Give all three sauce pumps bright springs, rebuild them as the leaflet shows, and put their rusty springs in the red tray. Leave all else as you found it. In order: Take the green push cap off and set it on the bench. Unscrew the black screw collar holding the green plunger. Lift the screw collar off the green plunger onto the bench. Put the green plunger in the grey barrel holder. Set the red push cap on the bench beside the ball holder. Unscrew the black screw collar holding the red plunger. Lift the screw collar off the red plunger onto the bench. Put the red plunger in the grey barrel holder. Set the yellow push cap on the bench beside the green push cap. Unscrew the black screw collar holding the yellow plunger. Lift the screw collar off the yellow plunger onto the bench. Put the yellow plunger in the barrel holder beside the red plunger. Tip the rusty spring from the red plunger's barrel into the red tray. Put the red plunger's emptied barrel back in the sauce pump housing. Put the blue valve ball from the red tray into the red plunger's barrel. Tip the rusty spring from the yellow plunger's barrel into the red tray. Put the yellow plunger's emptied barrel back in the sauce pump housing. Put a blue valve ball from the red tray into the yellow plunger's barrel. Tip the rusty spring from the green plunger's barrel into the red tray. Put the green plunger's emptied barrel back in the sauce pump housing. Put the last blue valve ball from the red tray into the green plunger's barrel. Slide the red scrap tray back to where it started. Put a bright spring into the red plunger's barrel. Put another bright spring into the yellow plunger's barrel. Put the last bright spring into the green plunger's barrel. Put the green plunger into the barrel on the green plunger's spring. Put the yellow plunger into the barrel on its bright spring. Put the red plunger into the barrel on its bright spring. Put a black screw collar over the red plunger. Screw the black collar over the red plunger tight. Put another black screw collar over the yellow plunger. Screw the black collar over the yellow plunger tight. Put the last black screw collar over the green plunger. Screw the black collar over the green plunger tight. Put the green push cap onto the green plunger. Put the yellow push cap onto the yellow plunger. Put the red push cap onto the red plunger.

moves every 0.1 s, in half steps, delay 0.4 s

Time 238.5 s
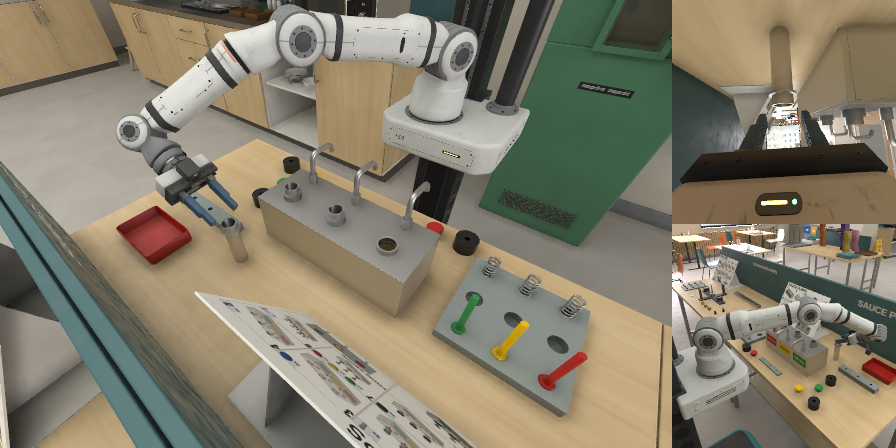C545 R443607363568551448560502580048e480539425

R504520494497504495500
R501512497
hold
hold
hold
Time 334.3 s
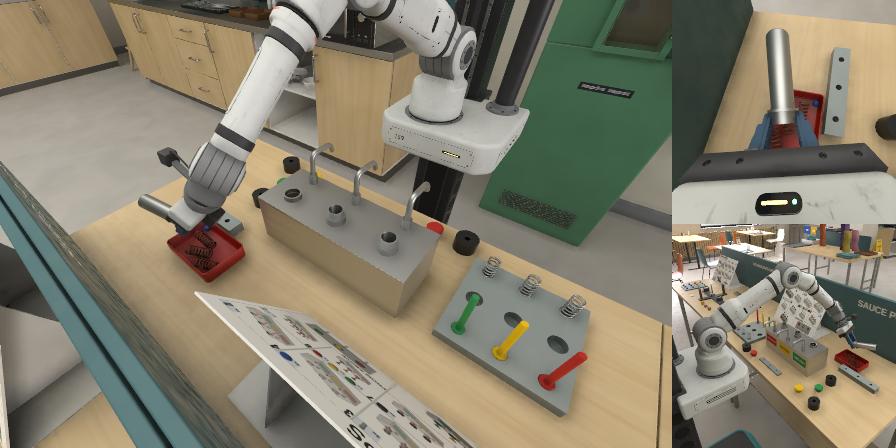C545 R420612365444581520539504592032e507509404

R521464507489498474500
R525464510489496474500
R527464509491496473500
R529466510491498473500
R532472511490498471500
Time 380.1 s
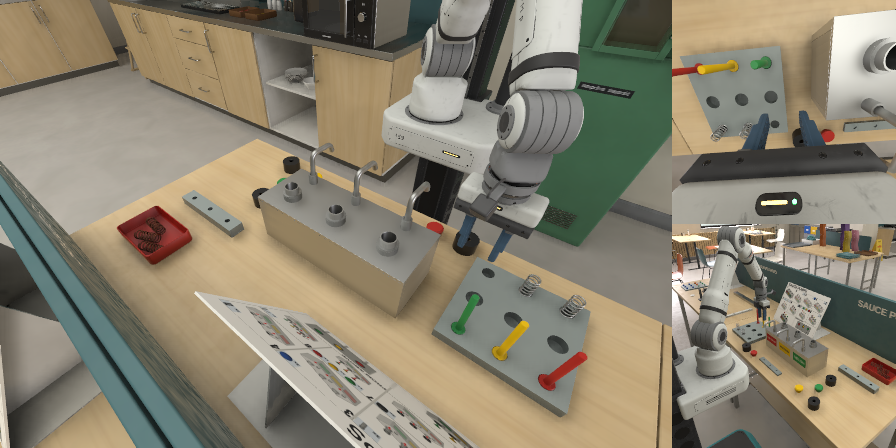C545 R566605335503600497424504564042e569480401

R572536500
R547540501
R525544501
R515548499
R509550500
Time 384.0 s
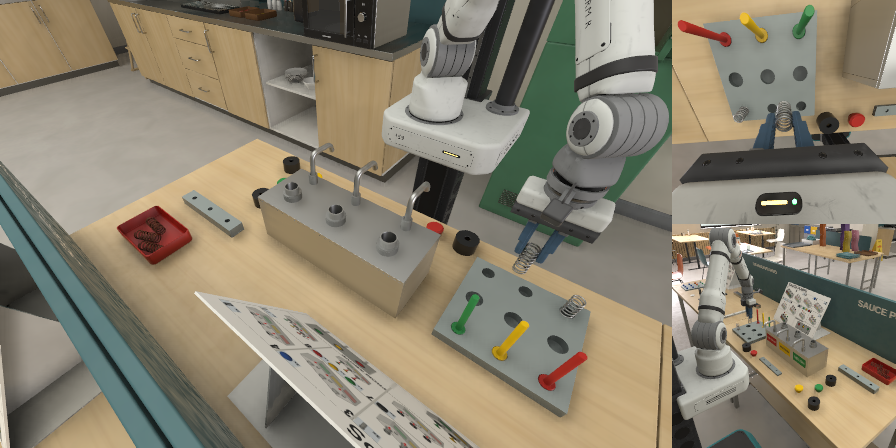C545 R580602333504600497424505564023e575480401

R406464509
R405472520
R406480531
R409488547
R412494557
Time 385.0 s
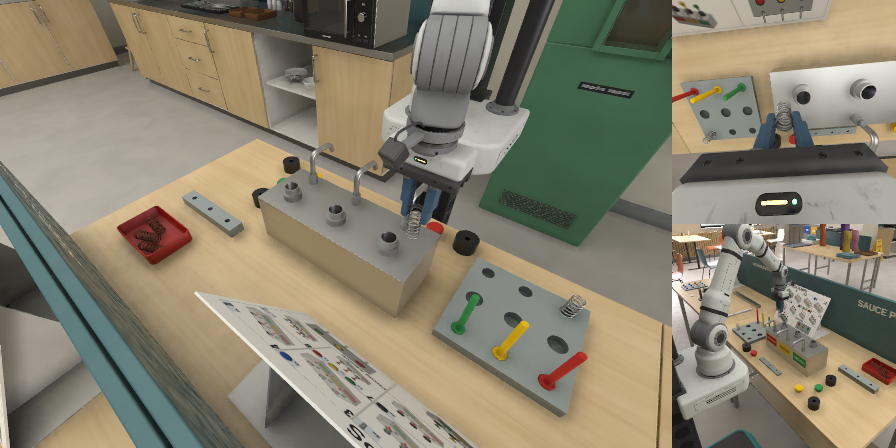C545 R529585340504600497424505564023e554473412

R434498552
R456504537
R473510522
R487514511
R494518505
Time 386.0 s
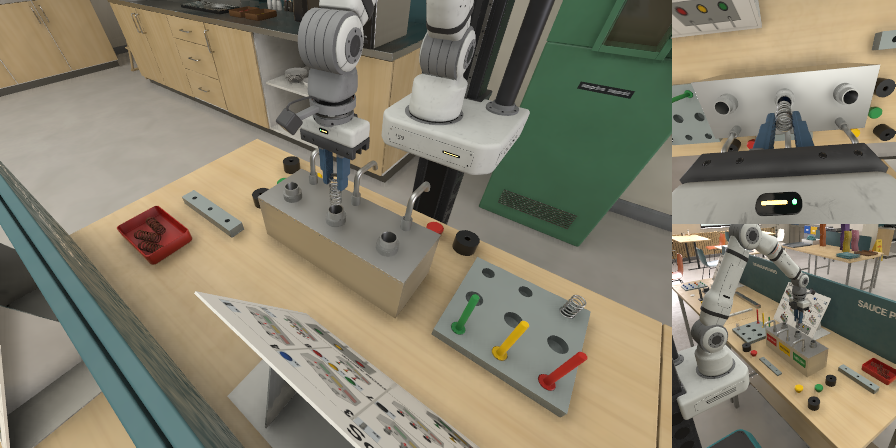C545 R499588363503600498424504564023e541472422

hold
R498504501
R496510502
R498514501
R498516501
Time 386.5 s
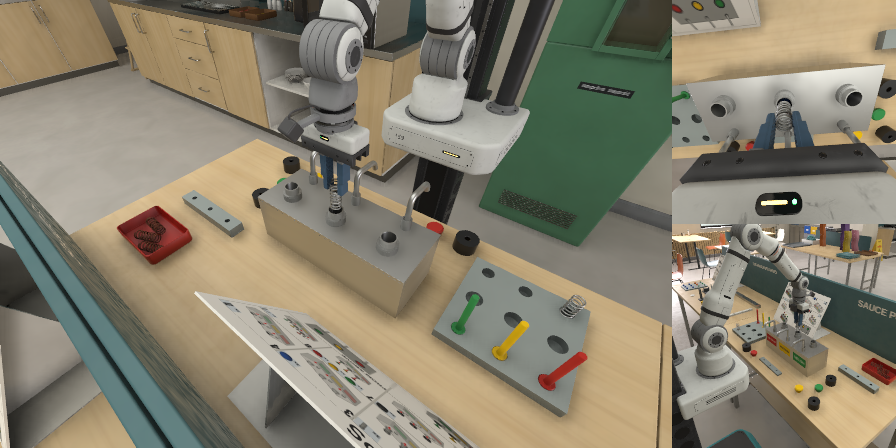C545 R499590363503600497424504564023e541472421

R500518500
R500520500
R500524500
R500528500
R500528500
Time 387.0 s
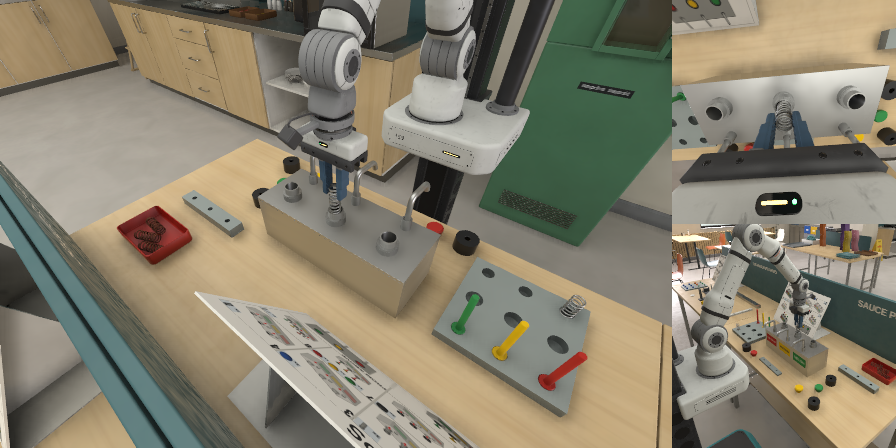C545 R499594363503600497424504565023e540473420

R498522501
R498512501
R500504500
R500500500
hold
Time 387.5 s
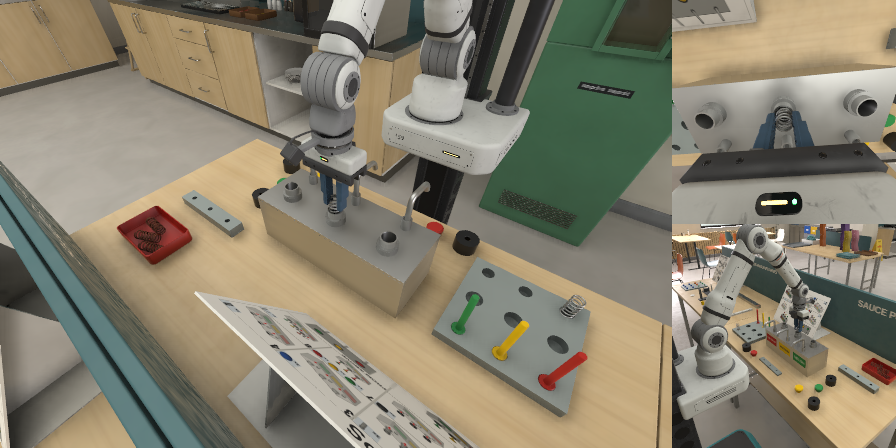C545 R499601363503600498424504564023e537476416

R500500500500500500519
hold
hold
R500498500
hold
hold
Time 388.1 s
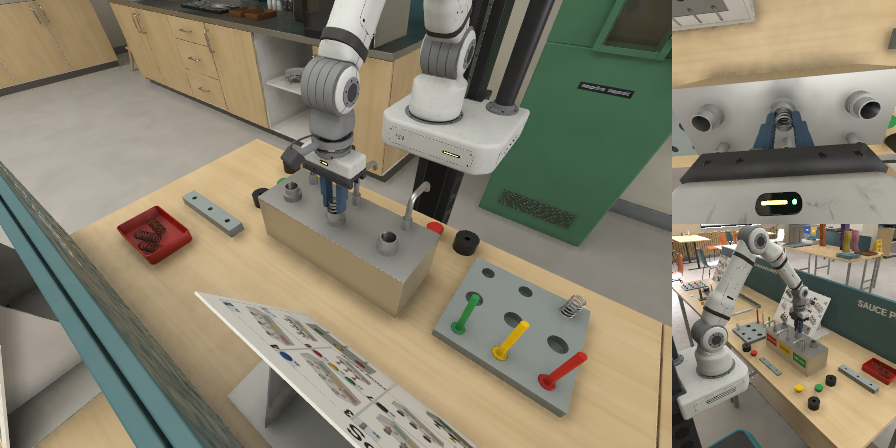C545 R499602363503600498424504565030e537476416

R500500500
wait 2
R507486496
R517474489
R540478469
R565492450
R581500438
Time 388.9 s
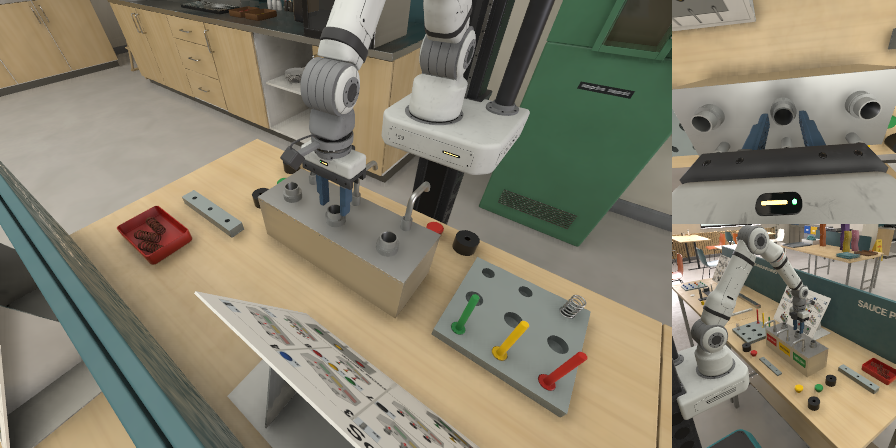C545 R499602363503600498424504564042e537476416

R586500435
R587498437
R587498437
R587500437
R590502442
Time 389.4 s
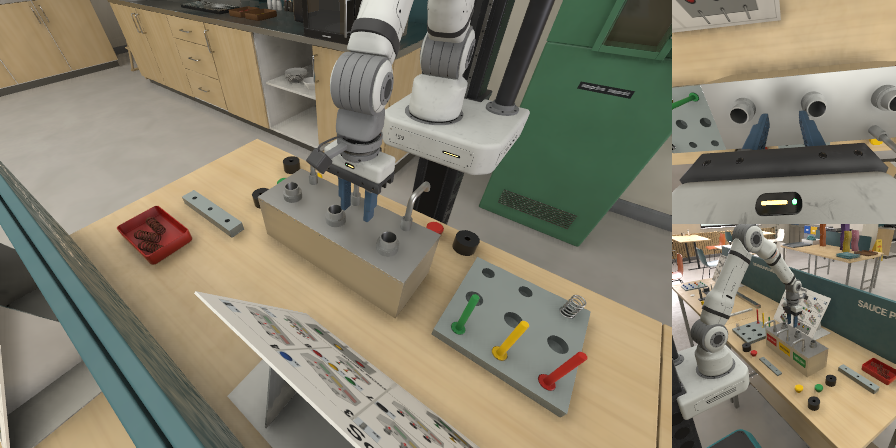C545 R514598351503600498424504564042e546476411

R593504454
R596508464
R599514475
R602518481
R604518484
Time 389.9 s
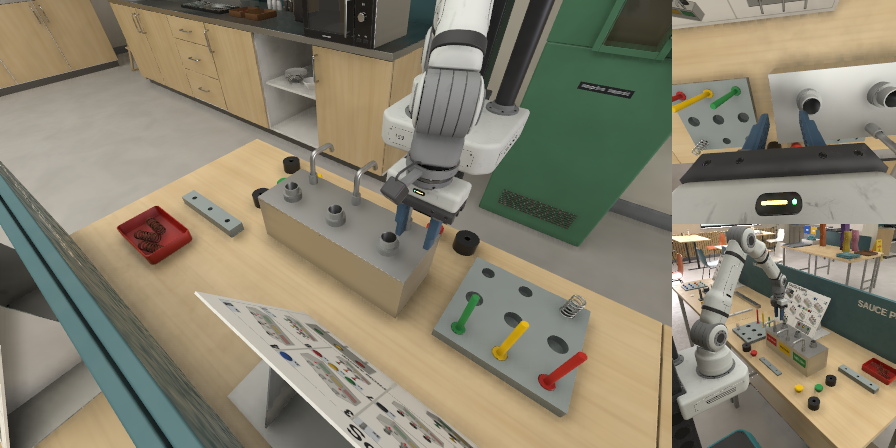C545 R535598336503600498424503565042e555479404

R607520487
R607522487
R605522486
R605522486
R606524488
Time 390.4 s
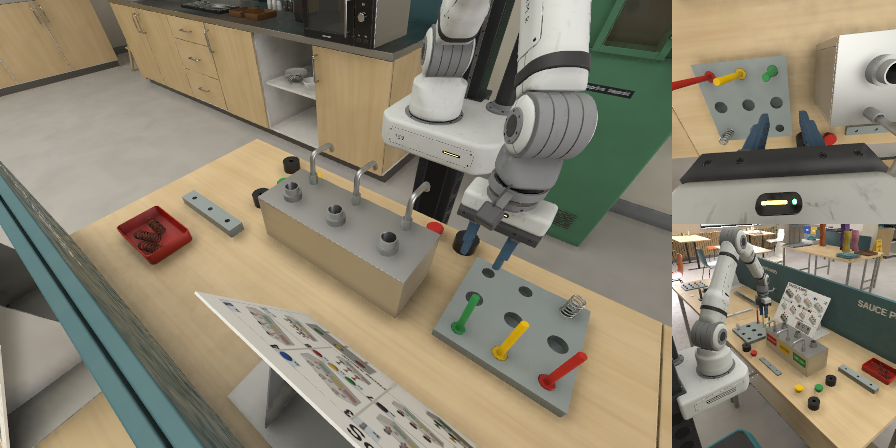C545 R565602329503600498424504565042e570482398

R604526489
R593528490
R570532492
R547536495
R528542497
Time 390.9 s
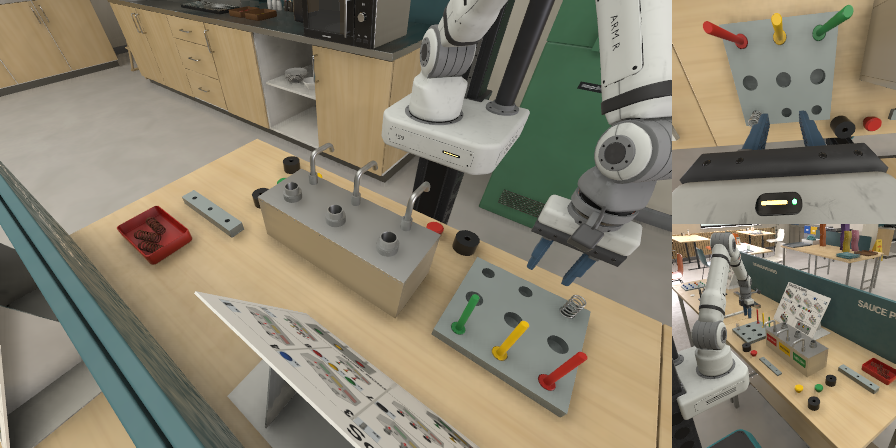C545 R592608325503600498424504565042e582487394

R516548496
R507550496
R504548498
R500536500
R500524500
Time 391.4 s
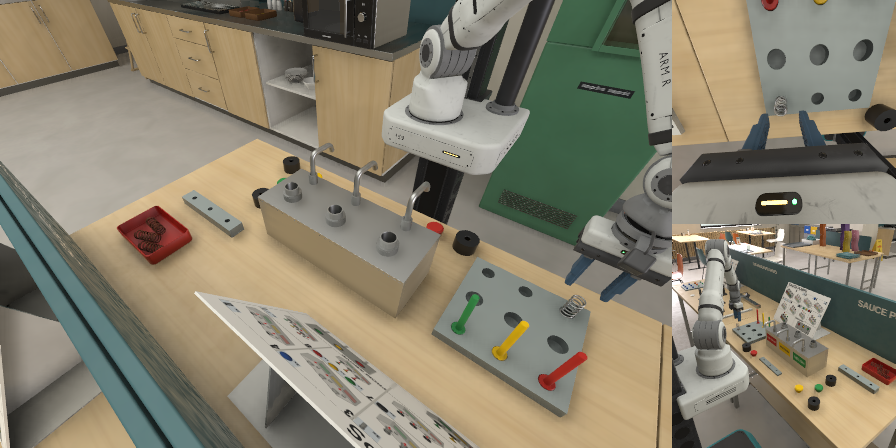C545 R609619323503600498424504565042e592496387

R500512500
hold
hold
hold
R498500501500500500475
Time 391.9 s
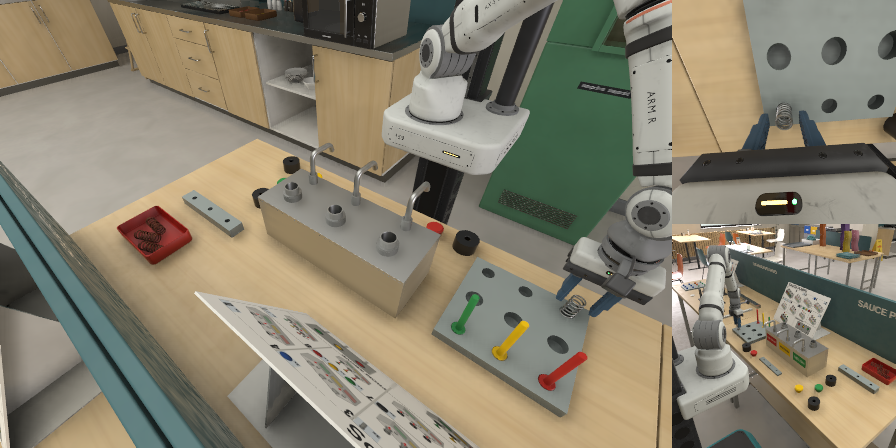C545 R610629323503600498424504565042e593501384

hold
hold
R500498500
hold
hold
hold
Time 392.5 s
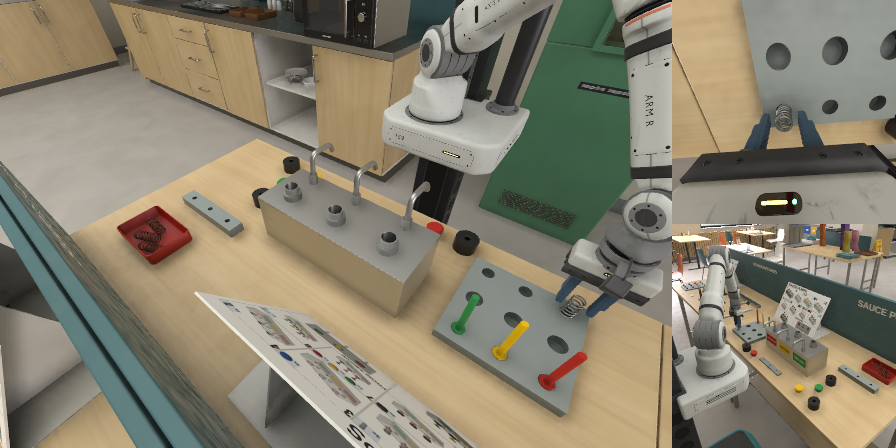C545 R610629323503600498424504565034e593502384

R500500500500500500492
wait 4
R500488500
R500474500
R498466501
R498462501
R496450500
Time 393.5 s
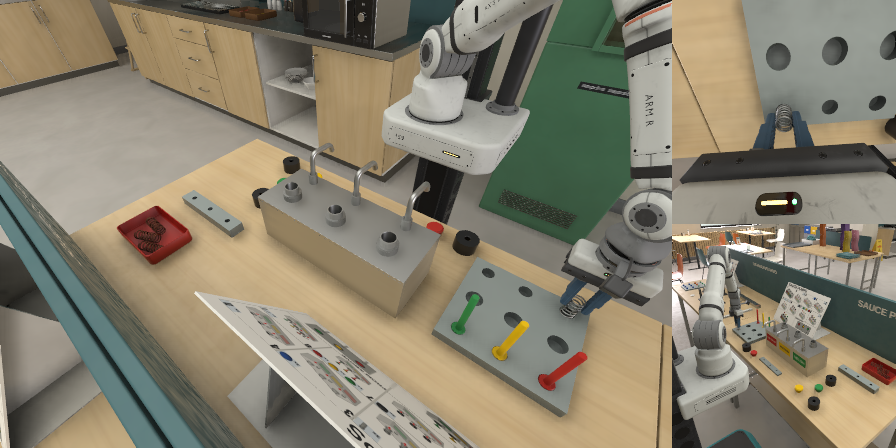C545 R610629323503600498424504565023e593501384

R489438501
R473434504
R454436507
R429444506
R411452504
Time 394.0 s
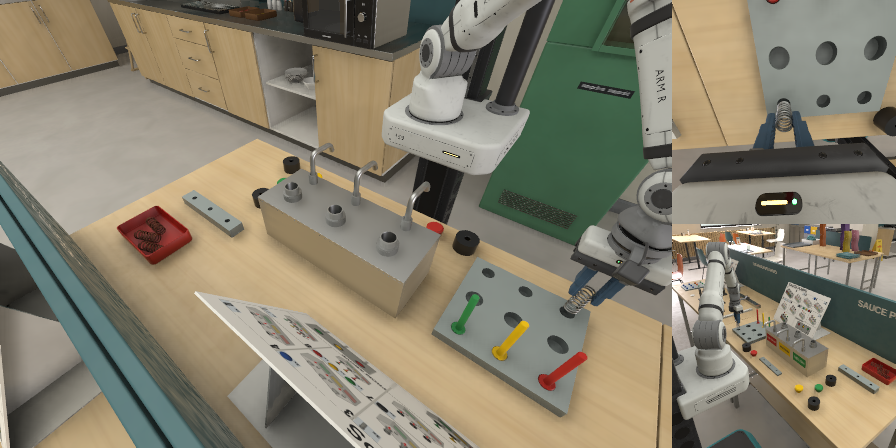C545 R609618323503600497424504564023e591494389

R402460506
R402464506
R402464506
R400464505
R398462506
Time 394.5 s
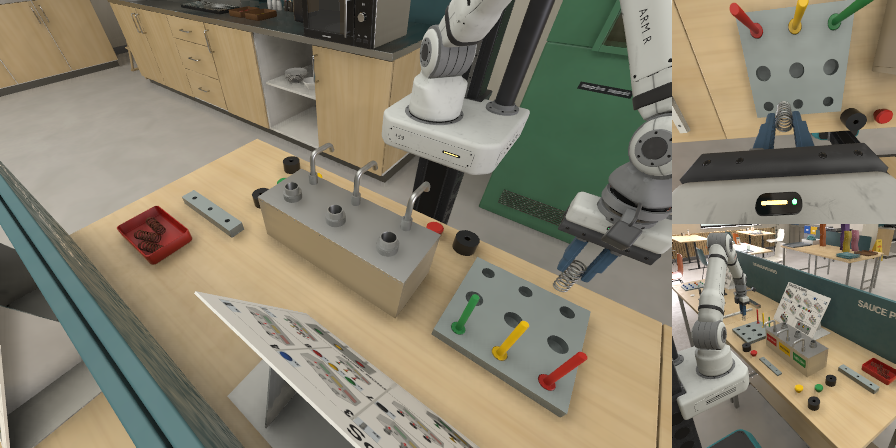C545 R594603324504600497424505564023e583485395

R397464508
R402466513
R405470520
R408476530
R408484539
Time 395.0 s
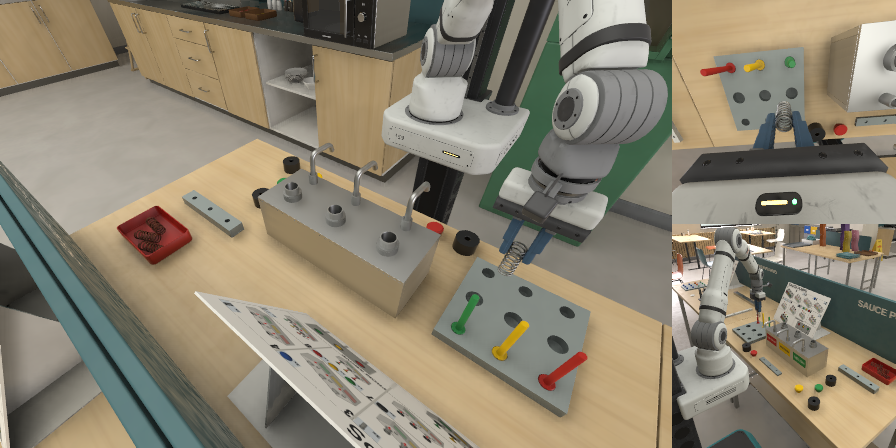C545 R567594326504600497424504564023e569480401

R412488548
R414492556
R415496562
R414498565
R417500566
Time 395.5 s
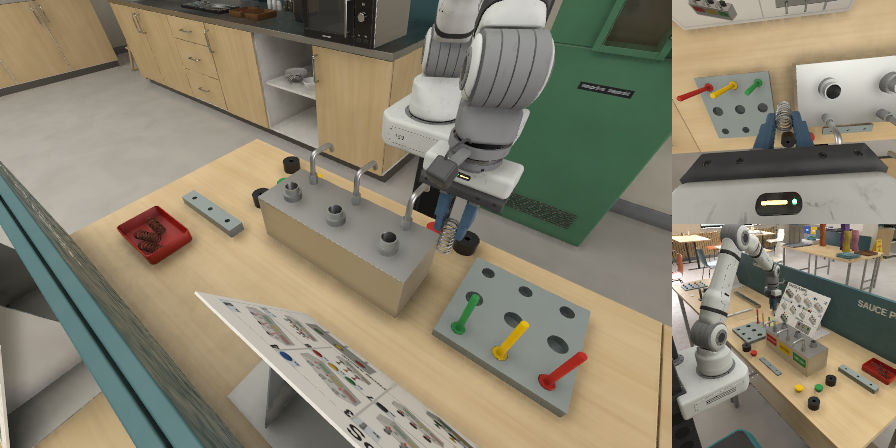C545 R541586332504600497424505564023e558476408

R419500567
R417498566
R412498566
R412500566
R416498564
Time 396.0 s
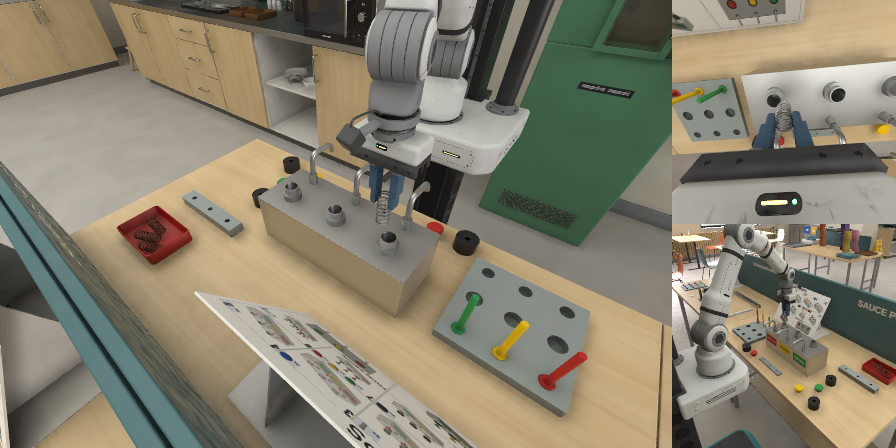C545 R516586351504600497424505564023e548471419

R416496564
R416496564
R425498560
R438500551
R458504536
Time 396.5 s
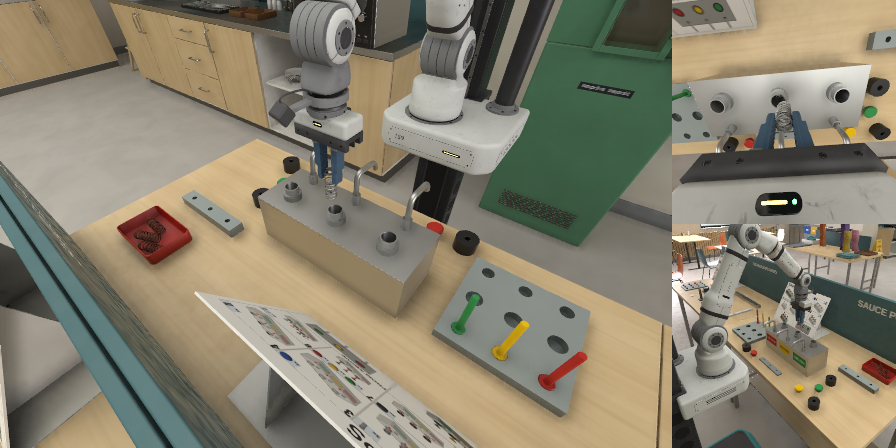C545 R495585367504600497424505564023e541470425

R477510520
R488514508
R495516503
R498516501
R500518500
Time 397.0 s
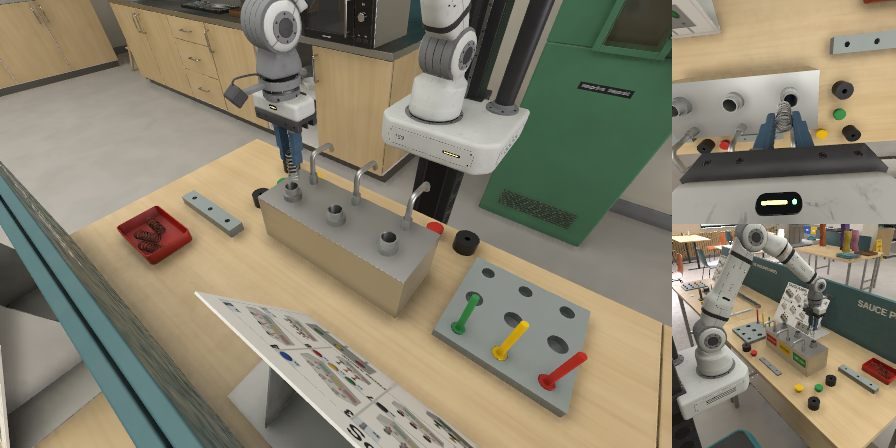C545 R476586382504600497424504565023e532471431

R500512500
hold
hold
R501502502
R501508502
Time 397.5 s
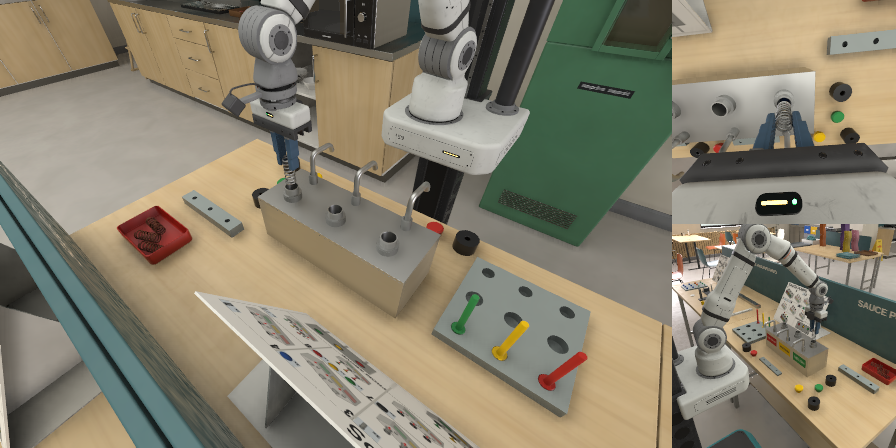C545 R475590382503600498424504565023e530473429

R499514503
R500516500
R500520500
R500524500
R500526500
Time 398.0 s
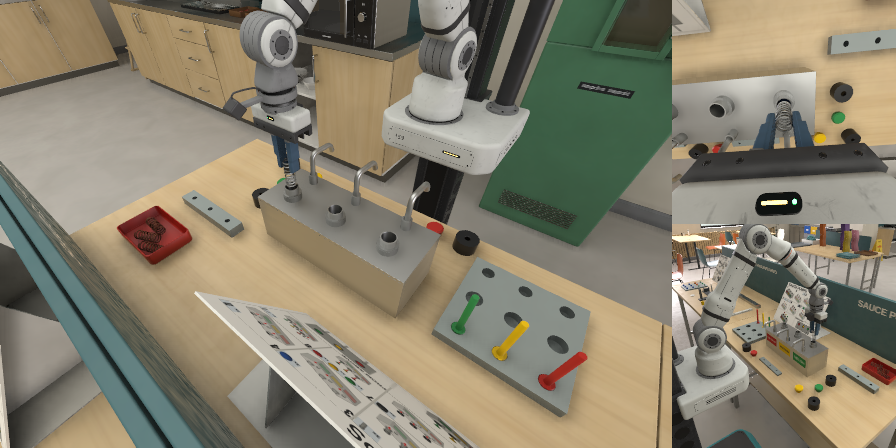C545 R475591383503600498424504565023e530473429

R500528500
R501528502
R501524502
R501512502
hold
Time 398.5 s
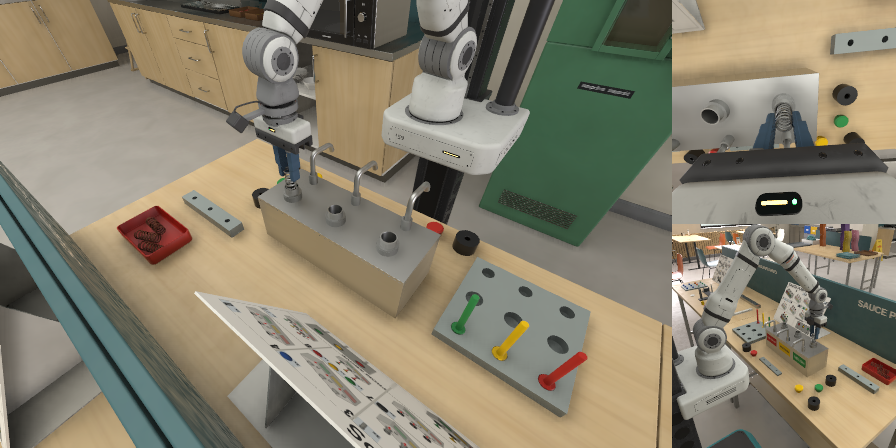C545 R474597383503600498424504565023e527475427

hold
R501500502500500500519
hold
hold
hold
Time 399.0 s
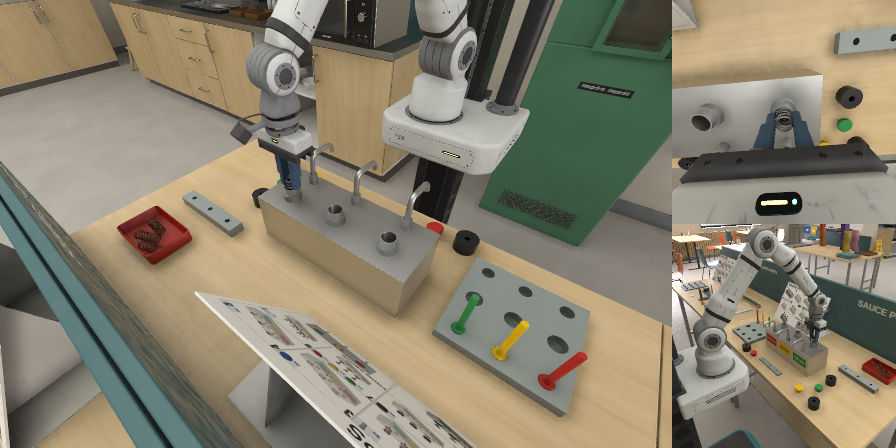C545 R474602383503600497424504564023e525477425

hold
hold
hold
hold
R506484495500500500490
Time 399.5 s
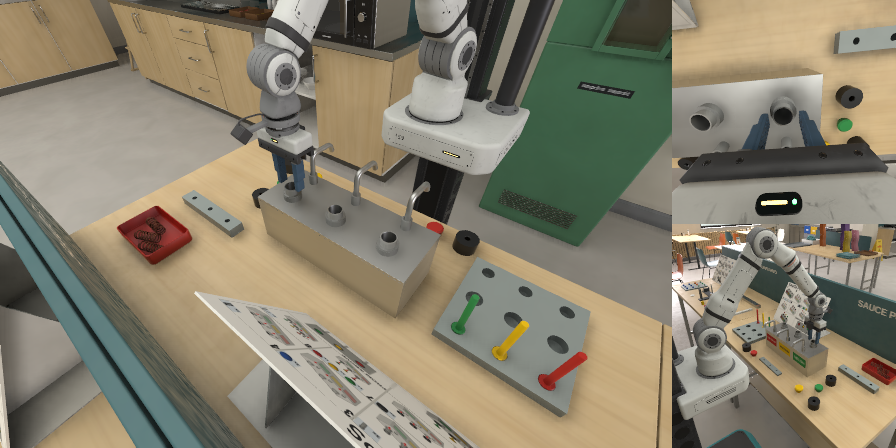C545 R475602383503600497424504565042e525477425

R513472487
R536476469
R559488453
R577496440
R583498434
R584498432
R583500428
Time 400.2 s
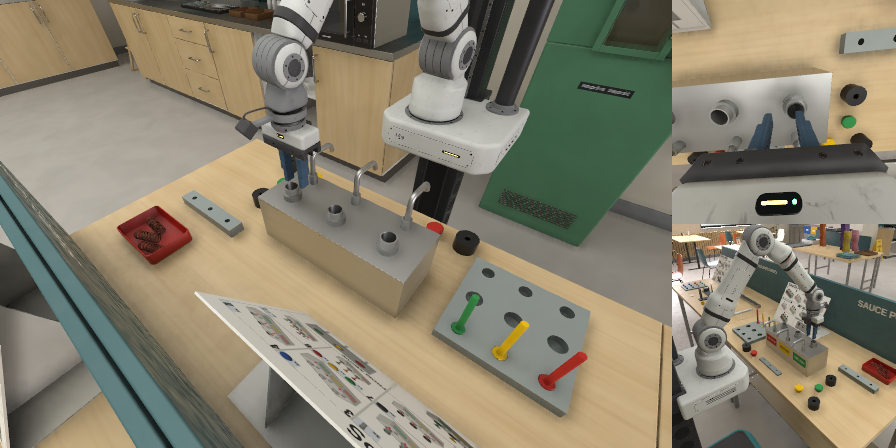C545 R482598377503600497424504565032e531475424

R583500428
R584496430
R582494431
R582496431
R583498432
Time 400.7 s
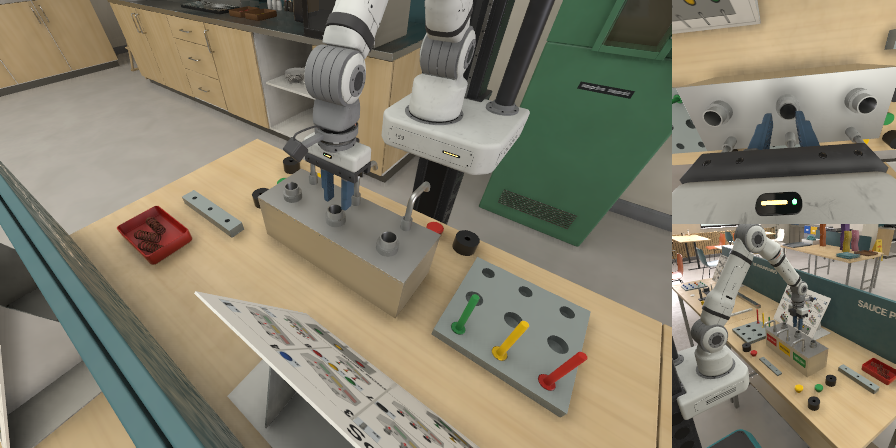C545 R505597358503600498424503565032e541475416

R584496432
R584496432
R584498432
R584498430
R583502432
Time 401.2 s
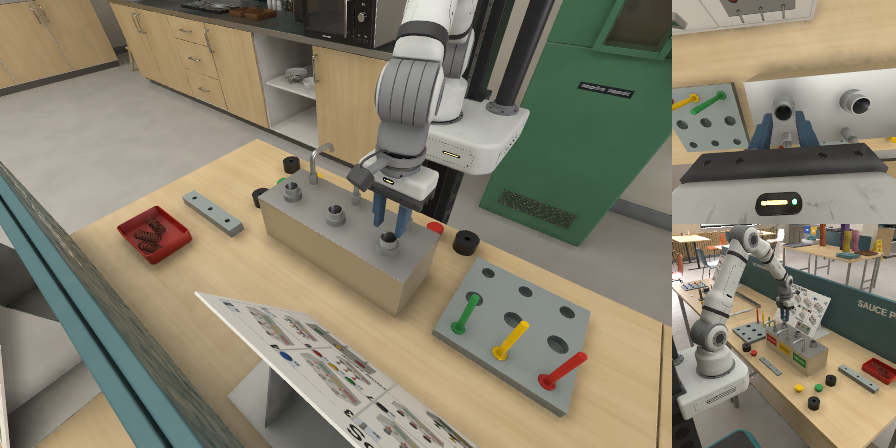C545 R527596339503600498424504565032e551478407

R574510441
R558518451
R540528467
R524538481
R513548491
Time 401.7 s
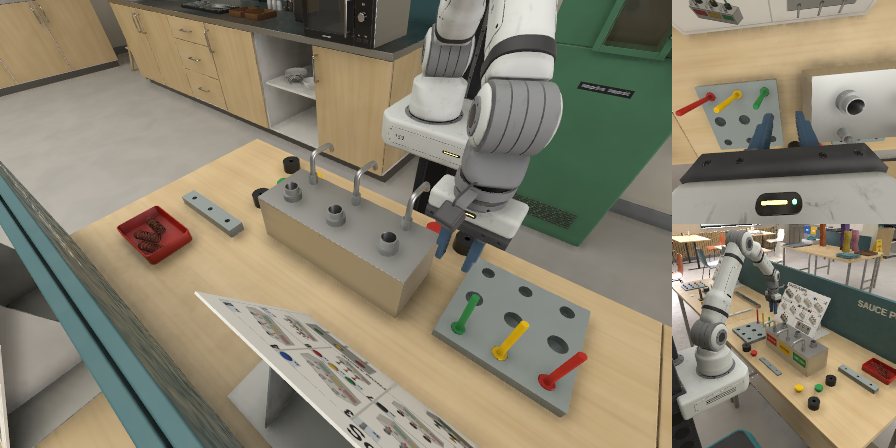C545 R549597321503600498424503565032e561484396

R504554496
R500556500
R501550502
R501538502
R498526501
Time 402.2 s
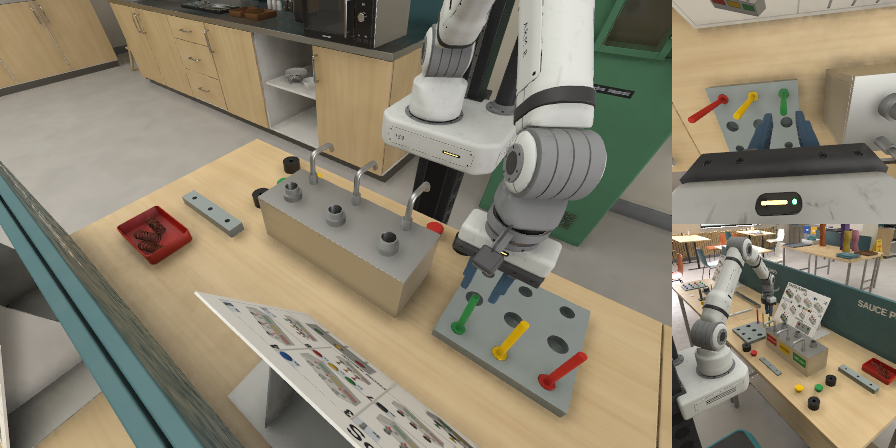C545 R556608316503600498424504565032e564492389

R498514501
hold
hold
R500498500500500500494
hold
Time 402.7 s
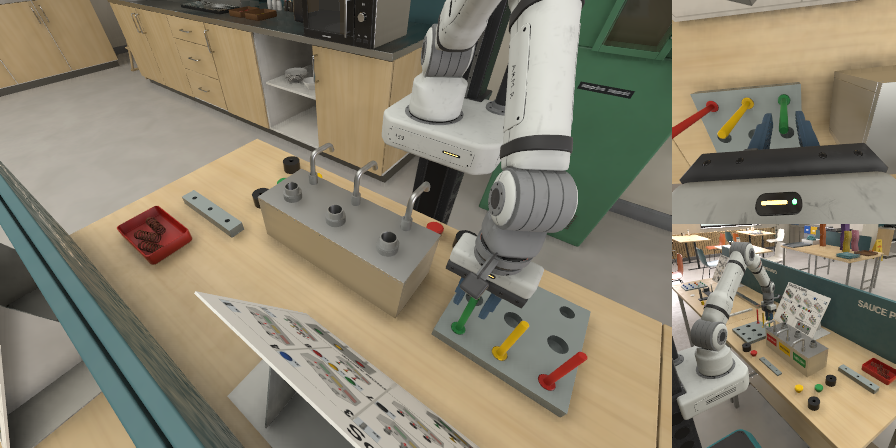C545 R556617316503600498424504565032e563496385

R501500497
R501500497500500500504
hold
hold
R500500500500500500474
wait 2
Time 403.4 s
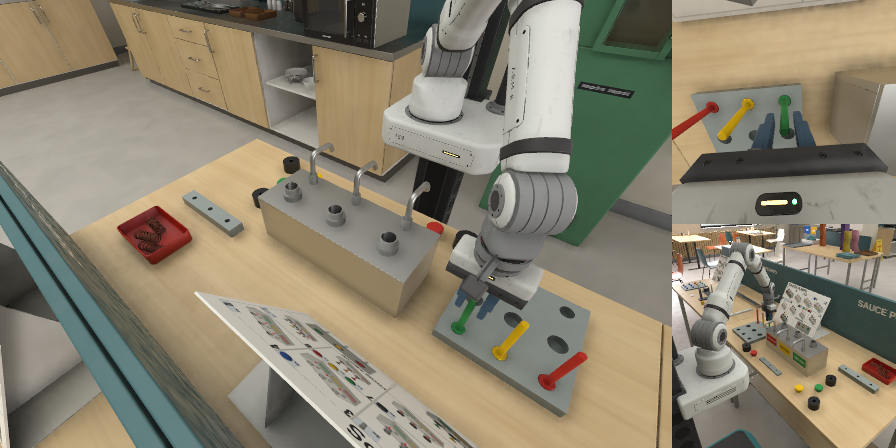C545 R556617315503600497424504565026e563497385

hold
R499498503
hold
hold
hold
R500486500
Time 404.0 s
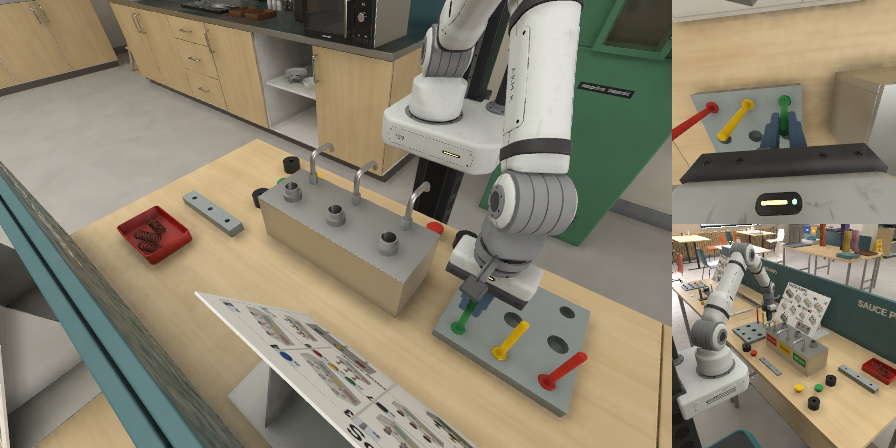C545 R556617315503600498424504565011e563497385

R500474500
R500468500
R499468498
R499456498
R497440499
R492426506
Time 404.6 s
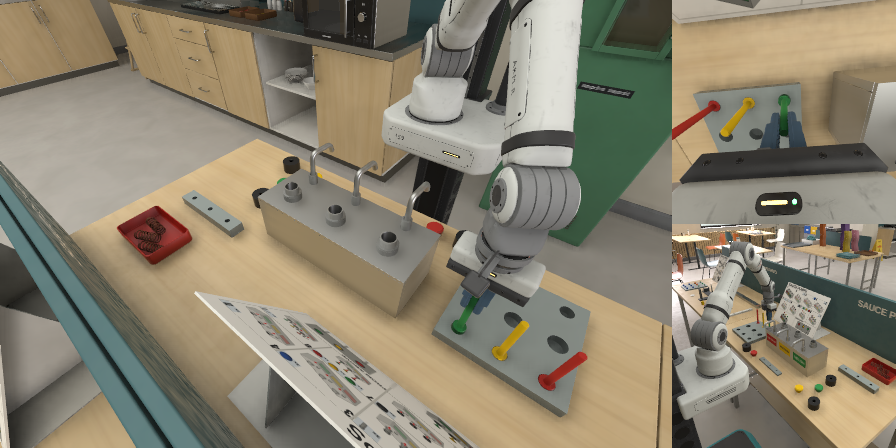C545 R556614315503600497424504565011e563494387

R487420513
R477418525
R467418532
R452422539
R443430546
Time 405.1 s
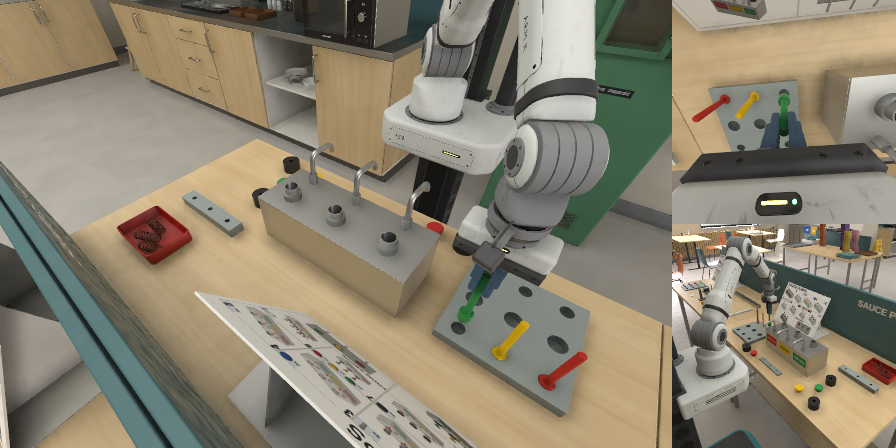C545 R554599316503600497424504565011e563486394

R435446554
R431460559
R425480561
R421494566
R419498567
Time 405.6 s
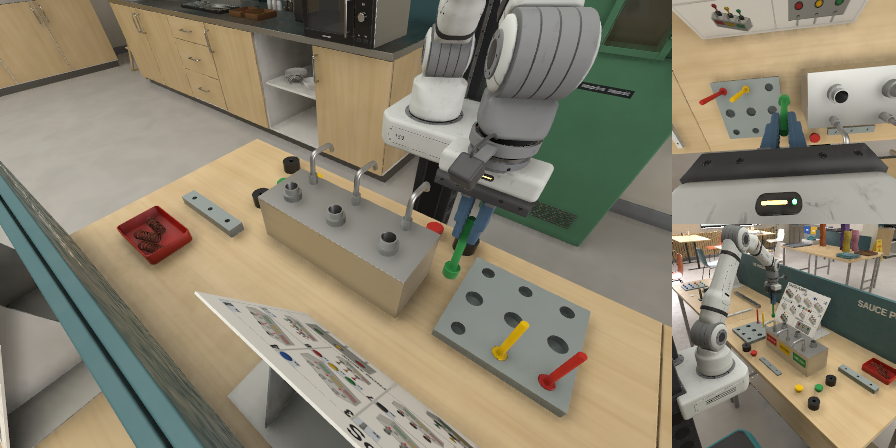C545 R544580325503600497424504564011e560477406

R422496568
R422498568
R420502569
R417502568
R419498567
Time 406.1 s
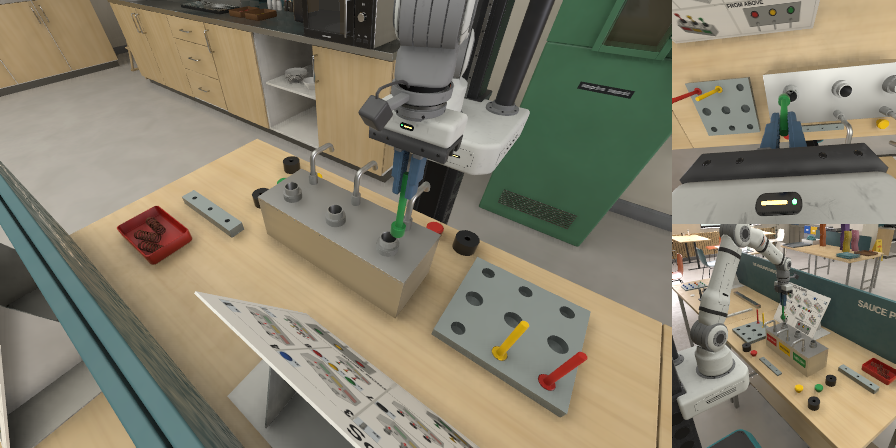C545 R522574344504600497424505564011e552470420

R421496566
R420496564
R421500566
R424502567
R432502561
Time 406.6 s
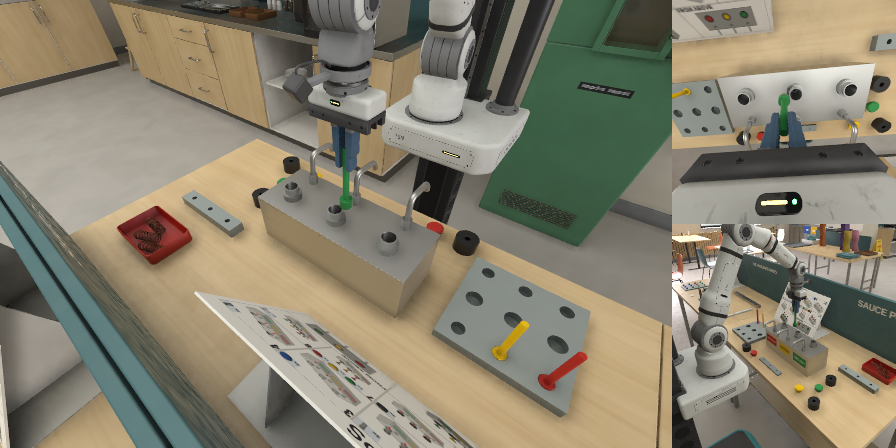C545 R502574360504600497424505564011e546468427

R442502549
R460504531
R478508515
R490512507
R496514504
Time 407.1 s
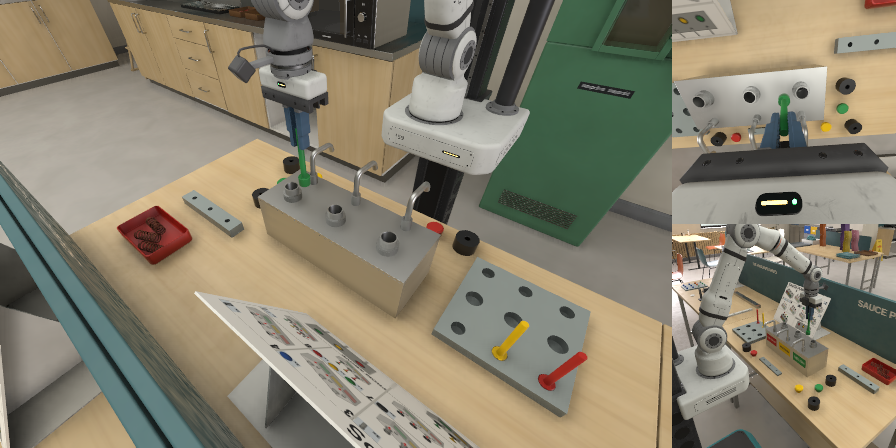C545 R480574379504600497424505564011e538468434

R498514501
R500514500
R500508500
hold
hold
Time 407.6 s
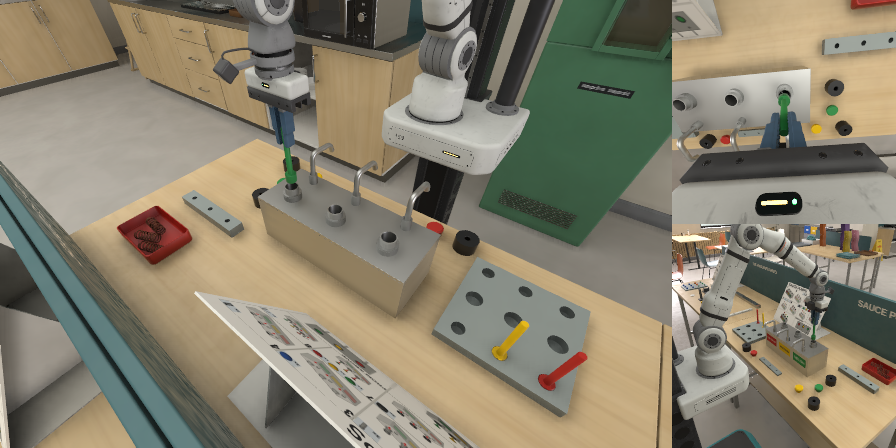C545 R475577383503600498424504565011e536469434

hold
R500504500
R497506499
R497508499
R500510500
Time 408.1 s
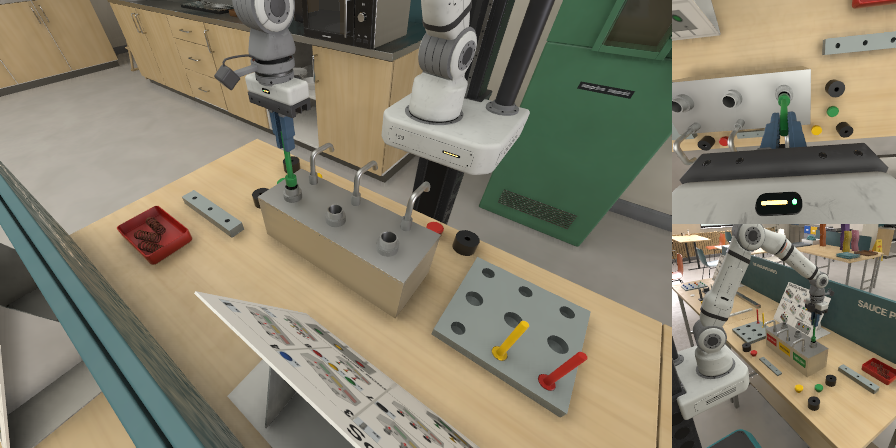C545 R475579383503600498424504565011e535469433

R501512502
R500510500
hold
hold
hold
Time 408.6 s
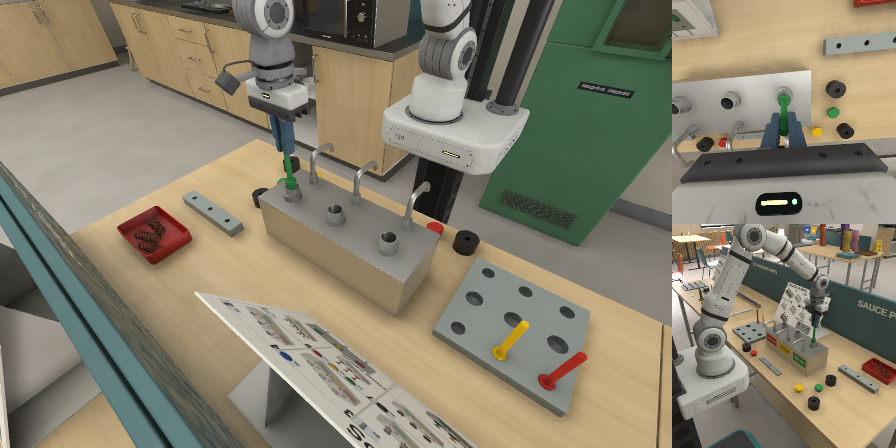C545 R474581382503600497424504565011e534470432

R500514500
R500526500
R500534500
R501532502
R501528502
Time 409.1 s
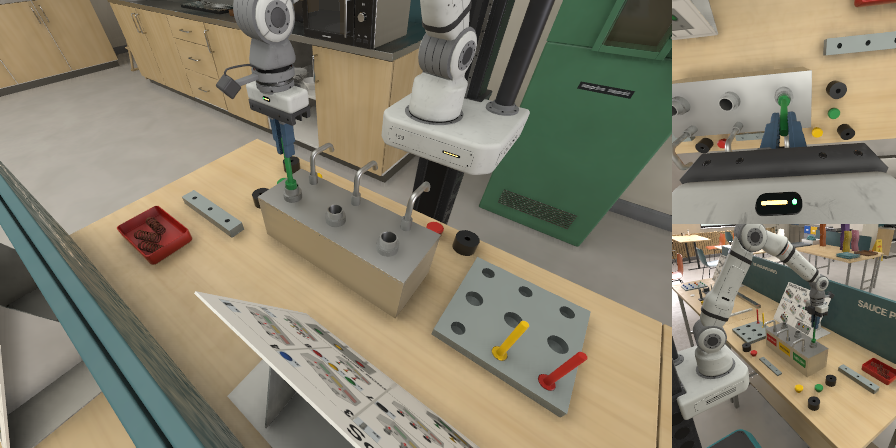C545 R474582382503600497424504565011e533470432

R500524500
R500518500
R502512499
R503506501
R500502500
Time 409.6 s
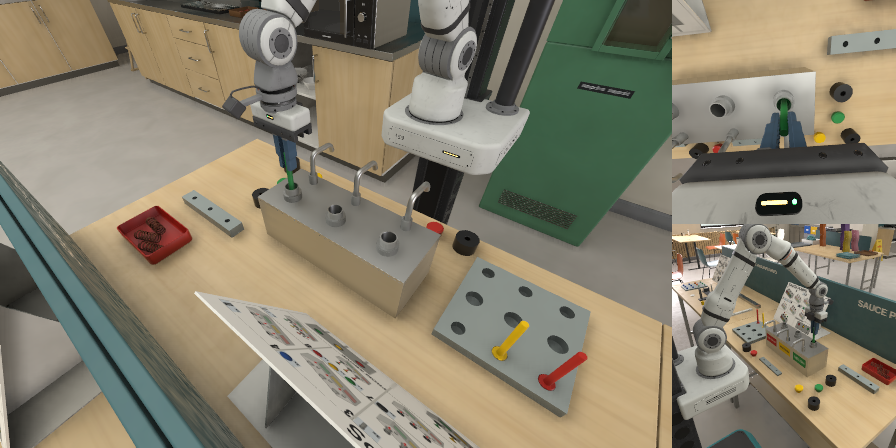C545 R474591383503600498424504565011e530473429

hold
hold
R501500502500500500521
hold
hold
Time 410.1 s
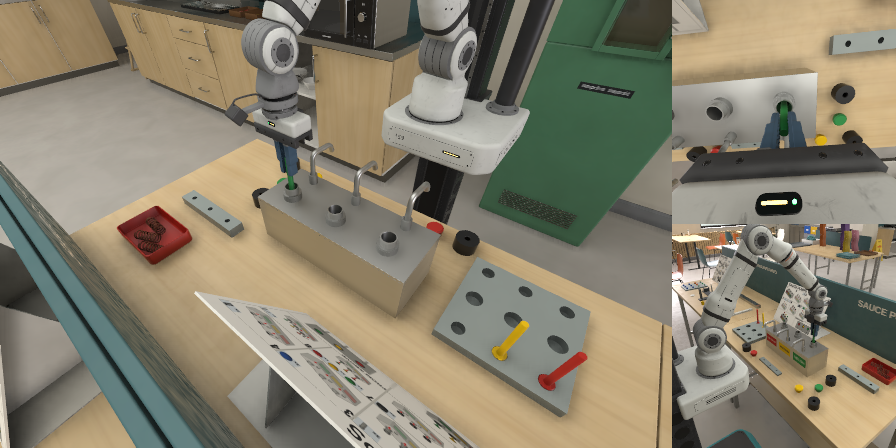C545 R474593382503600498424504565011e529474428

hold
hold
hold
hold
hold
R502482499
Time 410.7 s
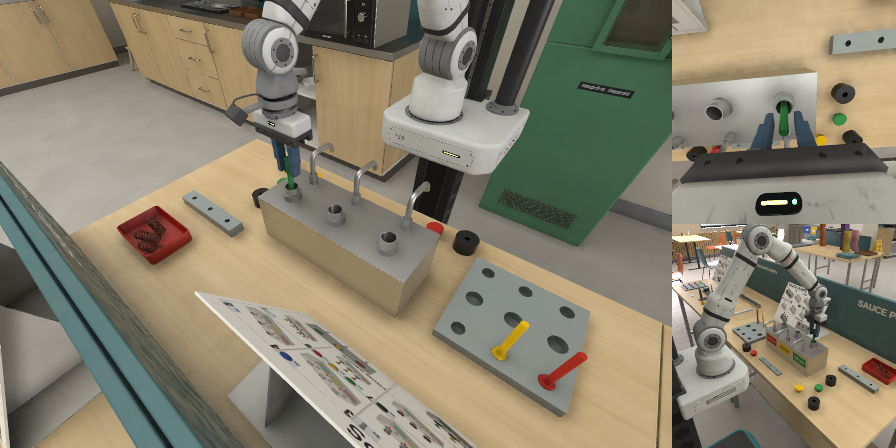C545 R475593383503600498424504565032e529474428

R501462497
R505442497
R512434492
R533450472
R556476455
R573494440
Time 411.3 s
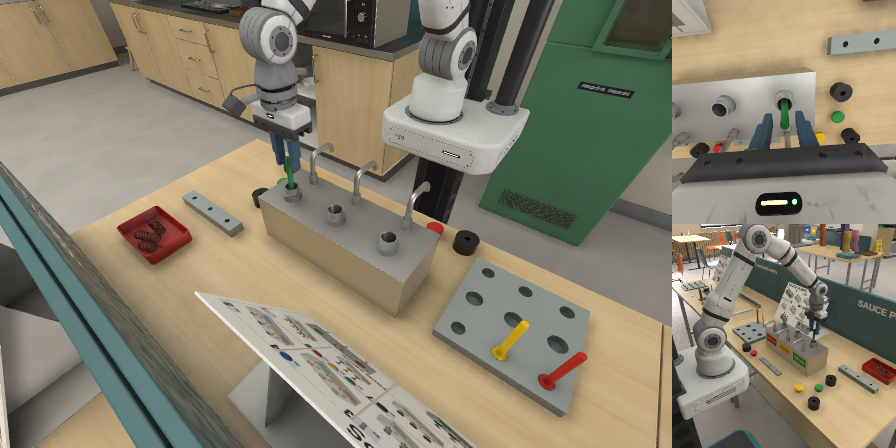C545 R475586382503600498424504565032e532471431

R580500436
R580500436
R579500434
R581504433
R581506433
